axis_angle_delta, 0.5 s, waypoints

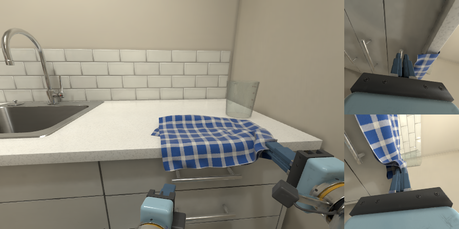R 243 379 921, 2 100 6, -1 -6 100, 3. L -3 375 820, 26 94 -23, 6 22 97, 8. Camera -21 94 1099, 9 95 -29, 100 -9 0

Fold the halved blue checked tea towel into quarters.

right position: 0.5 -0.8 -2.6; rotation: 0.98 0.01 0.21 11.1; gripper: 0.0
left position: 0.0 -0.4 0.4; rotation: 0.95 -0.20 0.24 9.6; gripper: 2.1
